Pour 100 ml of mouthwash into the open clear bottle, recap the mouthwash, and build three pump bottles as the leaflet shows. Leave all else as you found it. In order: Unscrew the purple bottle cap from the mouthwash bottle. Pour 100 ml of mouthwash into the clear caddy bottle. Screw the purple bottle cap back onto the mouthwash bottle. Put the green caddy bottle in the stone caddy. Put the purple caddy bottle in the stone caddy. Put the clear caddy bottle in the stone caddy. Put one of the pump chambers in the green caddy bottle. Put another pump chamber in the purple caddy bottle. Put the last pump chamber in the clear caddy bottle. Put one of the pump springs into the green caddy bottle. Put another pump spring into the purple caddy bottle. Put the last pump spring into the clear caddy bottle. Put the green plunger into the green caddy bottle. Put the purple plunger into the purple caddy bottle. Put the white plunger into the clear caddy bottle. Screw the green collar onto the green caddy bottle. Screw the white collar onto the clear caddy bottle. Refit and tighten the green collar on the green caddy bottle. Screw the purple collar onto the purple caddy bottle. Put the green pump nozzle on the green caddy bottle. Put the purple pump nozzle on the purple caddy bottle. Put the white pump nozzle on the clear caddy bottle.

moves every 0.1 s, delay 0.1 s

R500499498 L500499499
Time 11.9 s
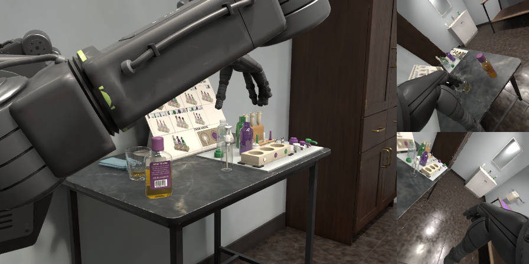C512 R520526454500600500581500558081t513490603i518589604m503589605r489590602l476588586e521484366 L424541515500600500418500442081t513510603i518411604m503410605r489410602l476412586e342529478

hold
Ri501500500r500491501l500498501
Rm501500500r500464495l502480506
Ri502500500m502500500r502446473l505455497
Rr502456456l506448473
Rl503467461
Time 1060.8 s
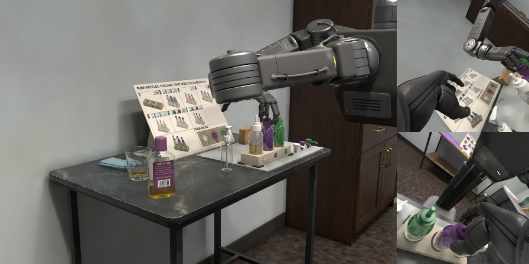C512 R559561602500600500556500417043t513511604i520567606m505567605r492534556l482533550e611489630 L520542570492577564509564424025t506479604i517421605m505463553r491464547l482465542e519513451

hold
hold
hold
hold
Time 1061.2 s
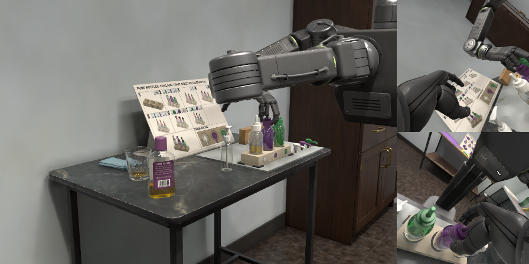C512 R559561602500600500556500417043t513511604i520567606m505567605r492534556l482533550e611489630 L520542570492577564509564424025t506479604i517421605m505463553r491464547l482465542e519513451

Rt500502500i500497500m500497500
R501500499t500508500i500495500m500495500
Rt500507500i500495500m500495500
Rt500504500i500494500m500495500
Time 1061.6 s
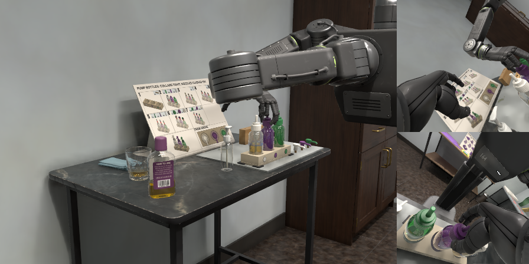C512 R559561601500600500556500417034t513517604i520563606m505562605r492534556l482533550e610489630 L520542570492577564509564424025t506479604i517421605m505463553r491464547l482465542e519513451

Rt500503500i500494500m500495500
R501501500t500503500
R501504500t500509498i499494498m500496498
R501505500500502500500t503530489i498485495m499487494r500500498l501500498
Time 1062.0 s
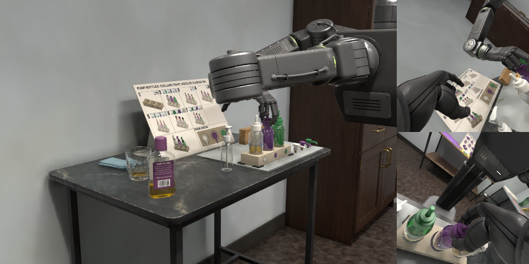C512 R559561601500600500556500417028t513518605i520558606m505558605r492534556l482533550e610489630 L520542570492577564509564424025t506479604i517421605m505463553r491464547l482465542e519513451

R502505500500510500500t506545475i497477490m499479489
R502504500500522500500t507547472i497475490m499477489r500500497
R501504500500538500500i496474489m499476489l501500498e529510520
R501504500500551500500t507543476i495476491m499477490r500500498e542517527
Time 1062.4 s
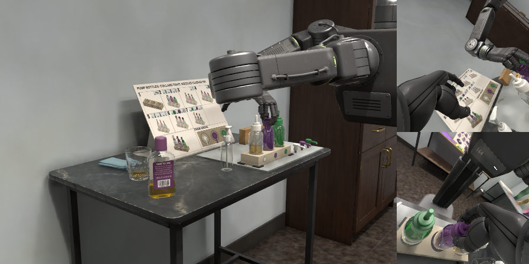C512 R559562601500600501539501408023t511521604i524556605m505558604r492534553l482533548e614490633 L520542570492577564509564424025t506479604i517421605m505463553r491464547l482465542e519513451

R501504500500560501500t507538481i493481493m499481492r500500498l500500498e550521529
R501504500499565501500t508531487i494485495m501485494r500500498l500500498e552510524
R500504500499566501500t506524492i497488497m504490497r500500498e548499517
R500503500499566501500t504516496i499492498m501494498r500500498l500501498e538484508
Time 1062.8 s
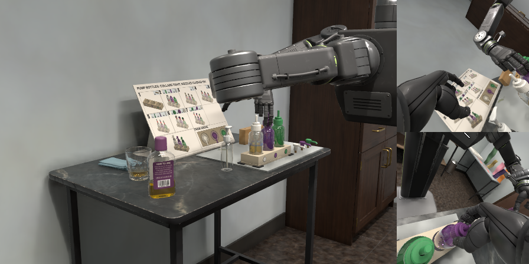C512 R559562602500600502472502404025t513519604i520557605m505557604r492533551l482533545e629492641 L520542570492577564509564424025t506479604i517421605m505463553r491464547l482465542e519513451

R500503500499565502500t502511498i499494499m500497500r500500498e528470500
R500504498499563502500t501507499i499496499m501499500r500501498
R501503498498551502500t500506499i498497499m501500500l500501499
R502502499498537502500t501510498i498496499m501498500r500502500l500501500e480441467
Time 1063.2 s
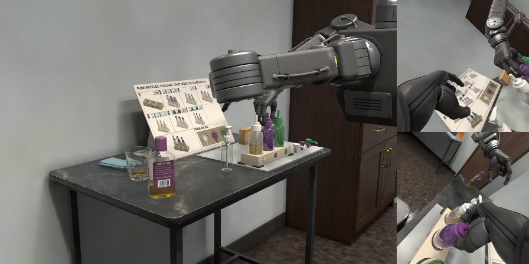C512 R559563601501600502418502443027t513517604i520557605m505557605r492534548l482534544e633478638 L520542570492577564509564424025t506479604i517421605m505463553r491464547l482465542e519513451

R503501500498526501500t502520495i498492498m500494498e488467480
R503501499498520501500t505532488i498485496m499487495l500500501e500494497
R502501500499518501500t507544476i497477491m499479490
R501501500500519501500r499501499l500500499
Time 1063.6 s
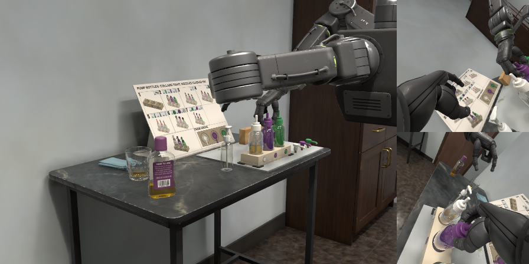C512 R559563601500600500406501467025t512520604i519557605m506558605r492535549l482535544e632471634 L520542570492577564509564424025t506479604i517421605m505463553r491464547l482465542e519513451

R500501501500520501500t507541479m499480491
R501501500500530500500t507538482i499479493m497482493r500501498
R501501500500543500500t506532488i500483495m497486495e498531512
R501501501500556501500t505524492i500487497m498490497l500501499
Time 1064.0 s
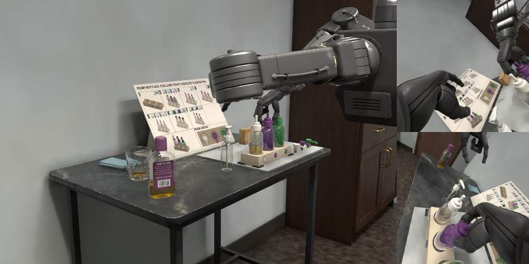C512 R559563601501600500400501496025t512520604i520557605m506558605r492536547l482535543e635481639 L520542570492577564509564424025t506479604i517421605m505463553r491464547l482465542e519513451

R500501501500563502500t504517496i499491498m499493498e468518496
R500501500500566502500t504512498i498493499m500495499e454509486
R500501499501566501500t503509498i499495499m500497499e443488472
R500501499501552501500t503507499i499496499m500498500l501499501e450480469
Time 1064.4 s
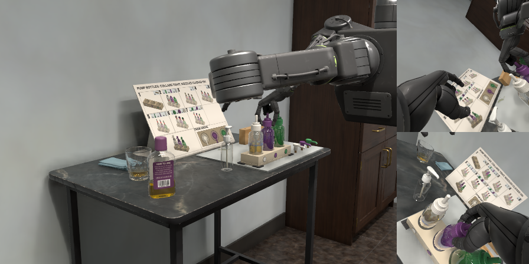C512 R559563602501600499421501561027t513518604i520558606m505558605r492537547l481536542e624484637 L520542570492577564509564424025t506479604i517421605m505463553r491464547l482465542e519513451

R501501500502532501500r500499501
Rt503514497i499493498m500495499r500499502l501499502
Rt504524493i498489497m500490497
Rt505534487i498483495m500485494
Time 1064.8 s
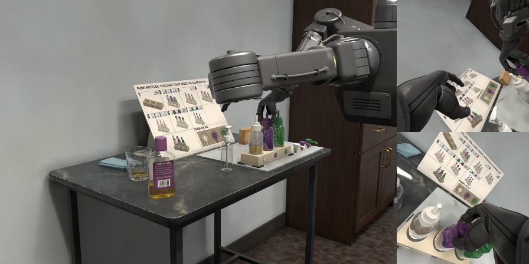C512 R559563602499600500441499580026t513519604i520558605m505558605r492536548l482534544e616480631 L520542570492577564509564424025t506479604i517421605m505463553r491464547l482465542e519513451

Rr500500499
Rt504531488l500501499
Rt504529489i497484495m499486495
Rt503524492i497487496m499489496r499501499
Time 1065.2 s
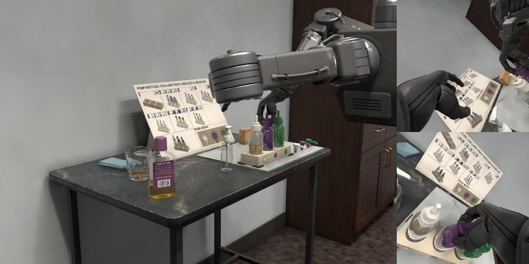C512 R559563602499600500441499581025t513520604i521558605m506557605r492536548l482535543e616479630 L520542570492577564509564424025t506479604i517421605m505463553r491464547l482465542e519513451

Rt503520494i498489497m499491497
Rt502514496i499492498m500494498
R501498500t501507499i500496499m500497499
R501494500t500501500i499500500m501500500r501499500e500491496
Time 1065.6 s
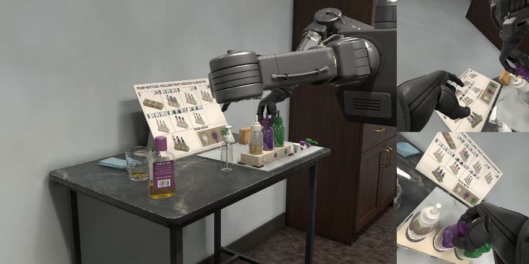C512 R559563602500600500441499581027t513519604i520558606m505558605r491536547l482535543e616479630 L520542570492577564509564424025t506479604i517421605m505463553r491464547l482465542e519513451

R501493499500496500500t500499500i500501500m500501500e503488496
R501494499500490500500i500502500m500502500
R501496499500474500500t500499500i500502500m500502500
R502498500500456499500t500498500i500503500m500503500
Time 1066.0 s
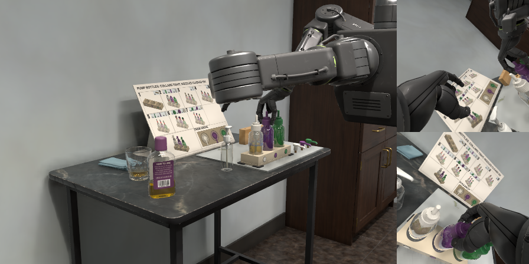C512 R559562601500600500433500574031t513517604i520560606m505560605r492535547l482535543e618476630 L520542570492577564509564424025t506479604i517421605m505463553r491464547l482465542e519513451

R502499500500441499500t500493500i500508500m500508500r500500501l500500502e551517530
R502500500500433500500t500494500i500506500m500507500r500499505l500498504e556526532
R503500500500433501500t500496500l500499503e552531528
R502500501500437501500l500498504e537519517
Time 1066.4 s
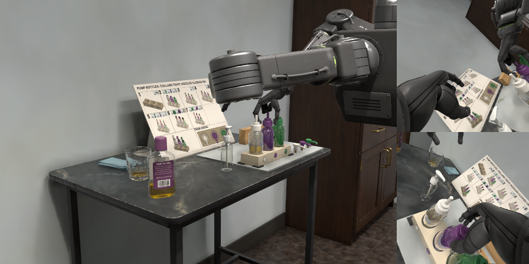C512 R559562601502600501401502516043t513511605i520567606m505567606r492534551l482534546e634482639 L520542570492577564509564424025t506479604i517421605m505463553r491464547l482465542e519513451

R501499501499441501500t499500500l500499503e521505507
R500498501499446502500r499500502
R498497501499450503500
R498497501499451502500l501500501
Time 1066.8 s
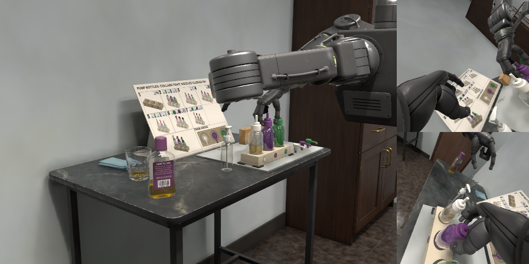C512 R559562602502600502411502455044t512511605i520567606m505568606r491534554l482533549e639485641 L520542570492577564509564424025t506479604i517421605m505463553r491464547l482465542e519513451

R499499500498445501500r500500502
R501499499498438500500
R502499498497432500500e471540499
R502498498498429501500
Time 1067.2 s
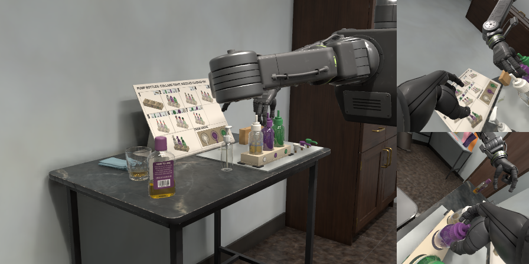C512 R559562602501600502455502411044t512511605i520567606m505568606r492534555l482533550e635499644 L520542570492577564509564424025t506479604i517421605m505463553r491464547l482465542e519513451

R501498497498428500500e449513484
R501499498498431500500e446495478
R501499498499450499500
Re475489487
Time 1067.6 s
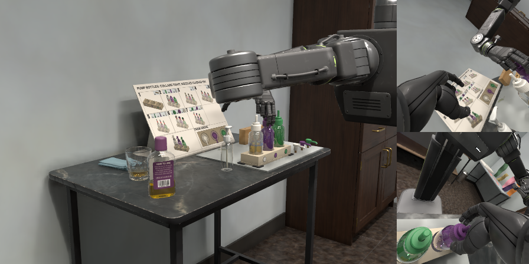C512 R559562601500600500527500404044t512511605i520567606m505568606r492534555l482533550e620501638 L520542570492577564509564424025t506479604i517421605m505463553r491464547l482465542e519513451

hold
R502499501501496500500
hold
hold
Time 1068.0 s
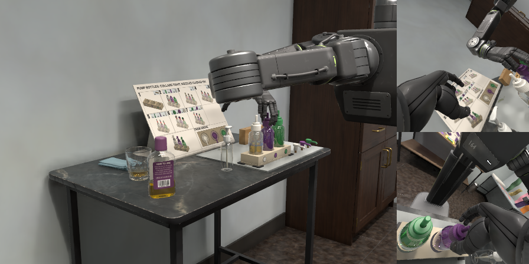C512 R559561601500600500536500407044t512511605i520567606m505568606r492534555l482533550e617499637 L520542570492577564509564424025t506479604i517421605m505463553r491464547l482465542e519513451

R501500500
hold
hold
hold
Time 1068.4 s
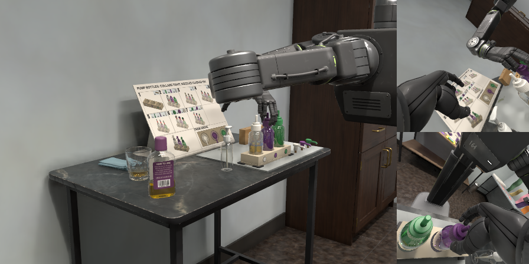C512 R559561601500600500537500407044t512511605i520567606m505568606r492534555l482533550e617499637 L520542570492577564509564424025t506479604i517421605m505463553r491464547l482465542e519513451

hold
hold
hold
hold
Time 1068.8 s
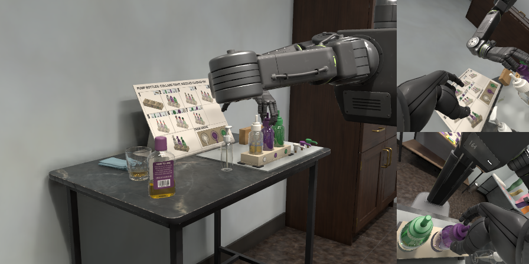C512 R559561601500600500537500407044t512511605i520567606m505568606r492534555l482533550e617499637 L520542570492577564509564424025t506479604i517421605m505463553r491464547l482465542e519513451

hold
hold
hold
hold
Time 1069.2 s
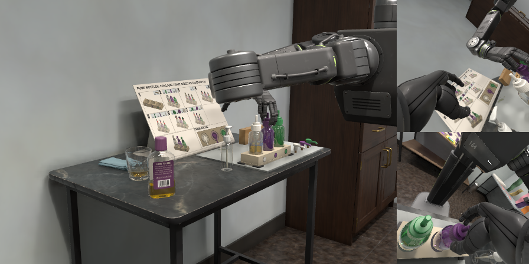C512 R559561601500600500537500407044t512511605i520567606m505568606r492534555l482533550e617499637 L520542570492577564509564424025t506479604i517421605m505463553r491464547l482465542e519513451

Rt500504500i500496500m500496500
Rt500510500i500495500m500490500e499497499
Rt500507500i500495500m500495500
Ri500494500m500494500
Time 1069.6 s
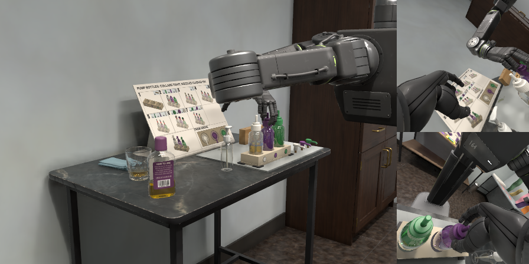C512 R559561601500600500537500407031t512518605i520563606m505561606r492534555l482533550e617498637 L520542570492577564509564424025t506479604i517421605m505463553r491464547l482465542e519513451

Rt500503499m500498499
Rt502523493i499488497m500487496r500500499l500500499
Rt505542479i497479492m499479490r500500498l500500498
Rt508548470i496474489m499475487
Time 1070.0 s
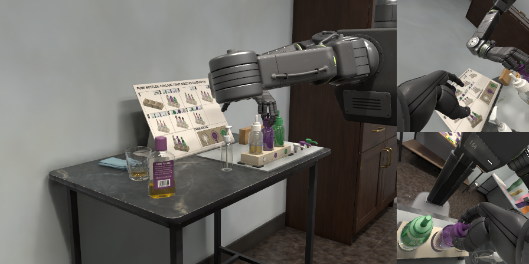C512 R559562601500600500537500407025t512520604i520558605m505558605r492534554l482533549e617498637 L520542570492577564509564424025t506479604i517421605m505463553r491464547l482465542e519513451

Rt507545473i497476490m500477488r500500498l501500498
Rt506543476i499474490r500500498l501500498
Rt502539479i502476491m502479490r500500498e499498499
R502500501t500533485i500480494m505485494r500500498l500500498
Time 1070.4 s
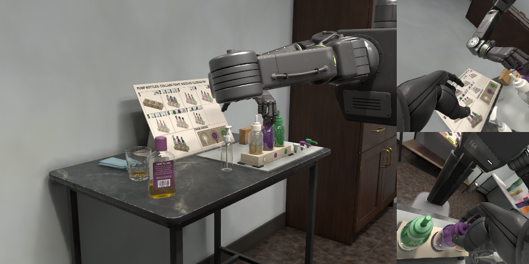C512 R559562601500600500537500407023t516522604i515560605m498555604r492534552l483533547e617498636 L520542570492577564509564424025t506479604i517421605m505463553r491464547l482465542e519513451

R501502500t497526490i503484496m506489496r500500498l500500498e499495498
R501504500t495519494i500489497m506493498r500500498e498497498
R501505500500503500500t494513496i499492498m503494498r500500498l500500498e499498499
R502505500500513500500t495510498i499494499m502496499r500501498l500501498
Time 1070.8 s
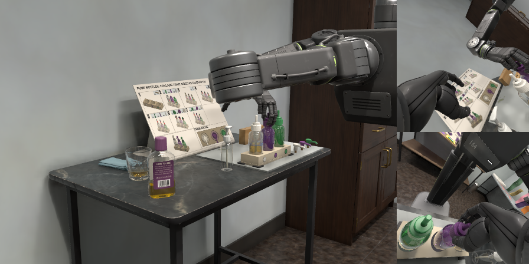C512 R559562601500600500536500407026t512520604i521558605m504557605r492534550l482533545e617496636 L520542570492577564509564424025t506479604i517421605m505463553r491464547l482465542e519513451

R502505501500526500500t497508498i499497499m501497499
R501505501500543500500t500509499i499497500r500501499
R501504501500556501500t503517496i499495499m500495499r500501499l500501500
R501504500500565501500t506527491i498489497m500488496r500501500e543486513
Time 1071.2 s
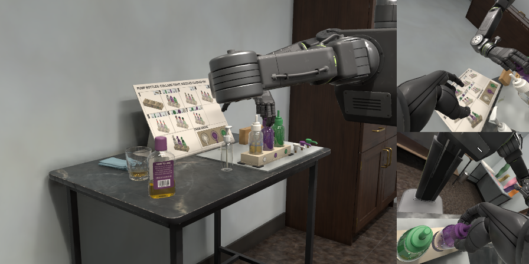C512 R559563601500600501498501400027t508519604i520558605m505558605r492535548l482534543e625496640 L520542570492577564509564424025t506479604i517421605m505463553r491464547l482465542e519513451

R501503500499567501500t508539483i497482494m499482493
R501503500499566501500t509538483i497481494e532474503
R501502500499563502500r499500499e519464495
R500502499498552502500t510534486i498483495m499483494
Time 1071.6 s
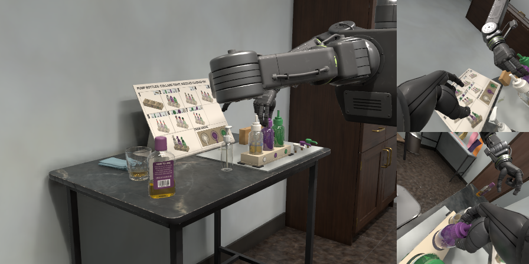C512 R559563602501600503432503427025t508521604i520558605m505558605r492536548l482535543e636487641 L520542570492577564509564424025t506479604i517421605m505463553r491464547l482465542e519513451

R500502499498540502500t508528490i498486496m500486495r500501499l500501499
R501502499498530501500t507521494i499490497m500490497r500501499e478448470
R503503499498525500500t506516496i499493498m500494498
R503503498499524500500t506512498i499495499m499496499
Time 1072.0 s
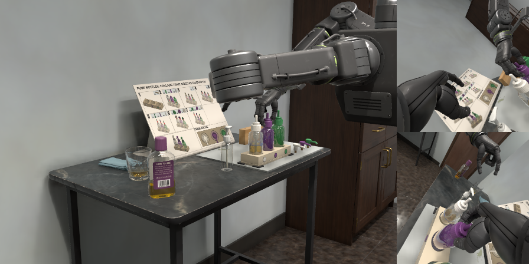C512 R559563602500600501409501459026t510519604i520558605m505557605r491536547l482536543e632471634 L520542570492577564509564424025t506479604i517421605m505463553r491464547l482465542e519513451

R502503499499528500500t505508499i499497500m500498500
R501503501500542501500t506512498i499496499m500496499
R500502502500555502500t507520495i499492498m500493498r500499501l501499501
R499501502501565502500t507530489i499486496m500487495
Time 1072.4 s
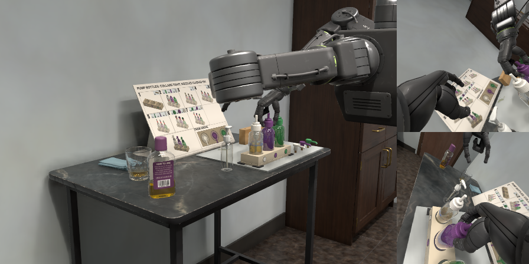C512 R560564601502600500400502498027t511519604i520559605m505558605r491536547l482535543e636482640 L520542570492577564509564424025t506479604i517421605m505463553r491464547l482465542e519513451

R499501501501569503500t508541480i498479493m499481492e462519494
R499501500501570502500t507541479e445495478
R500501500501564502500t507539481r500501499e441477466
R500500500501545502500t506536483i497481493m500483493l500500499
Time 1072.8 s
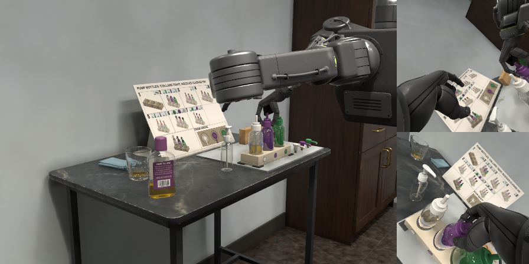C512 R559564602501600499425502566024t513521604i521559605m504557605r492536548l482535543e622484636 L520542570492577564509564424025t506479604i517421605m505463553r491464547l482465542e519513451

Rt505528489i497484495m501486495
Rt504521494i498488497m501490497l500501499
R502501501t503515496i498491498m501493498
R501501500501501500500t502511498i499493499m501495499
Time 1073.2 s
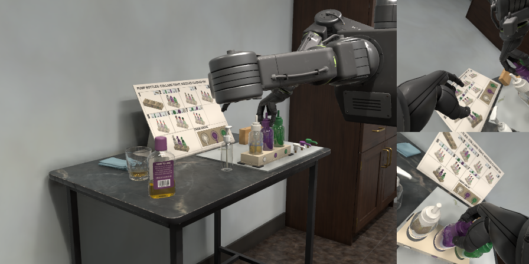C512 R559564602500600500441500580026t514520604i520559605m505557605r492536547l482535542e617481631 L520542570492577564509564424025t506479604i517421605m505463553r491464547l482465542e519513451

R501501500t501508499i499495499m501497500
Rl500499501
Rt501514497i499492498m500495498
Rt502521494i498489497m499491497r500500501
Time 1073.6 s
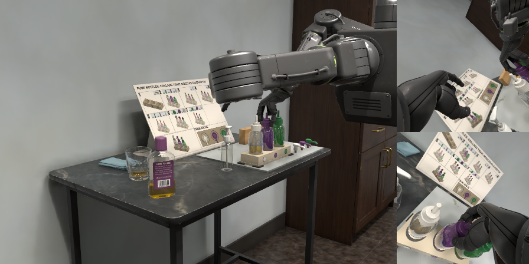C512 R559564602500600500441500581027t513519605i520559605m505558605r492536547l482535543e616480631 L520542570492577564509564424025t506479604i517421605m505463553r491464547l482465542e519513451

Rt502523493i498488497m499490497
Rt503527491i498486496m500489496r499500500
Rt503528490i498485496m500488496r500500499
R501500500t502521494i499489497m500491497
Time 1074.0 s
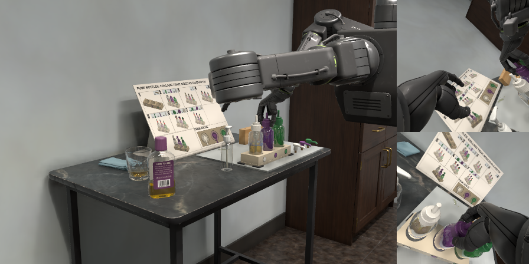C512 R559564602500600500441500581026t513520604i520559605m505557605r491536547l482535543e616481631 L520542570492577564509564424025t506479604i517421605m505463553r491464547l482465542e519513451

R501497500t501507498i499496499m500497499r501500500e499493496
R501493500500499500500t500499500i500501500m500501500r500500501e501488495
R501493500500494500500t500499500i500501500m500501500e505488497
R501495500500485500500t500498500i500502500m500502500e512492503
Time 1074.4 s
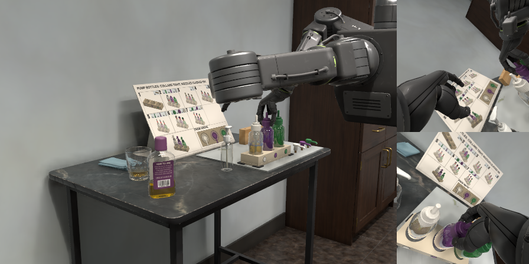C512 R559562602500600500439500580029t513518605i520561605m505559605r492536548l482535543e617478630 L520542570492577564509564424025t506479604i517421605m505463553r491464547l482465542e519513451

R501497500500467500500t500498500i500502500m500502500e526496512
R501499500500449500500t500495500i500505500m500507500r500500501l500500501e543510525
R502499500500436500500t500494500i500506500m500507500l500499503e555523532
R502499500500431500500t500496500i500504500r500497503l500499502e556527530
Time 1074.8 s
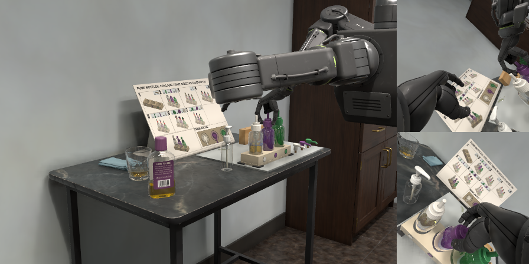C512 R559562601501600500410501544039t513513605i520565605m505565606r492536549l481534544e627479636 L520542570492577564509564424025t506479604i517421605m505463553r491464547l482465542e519513451

R502499501500434501500r500499503l501499504e546525522
R502499501499439501500e530512511
R501499500499445502500r500500502l501499503e515503504
R499498500499450502500e509514506
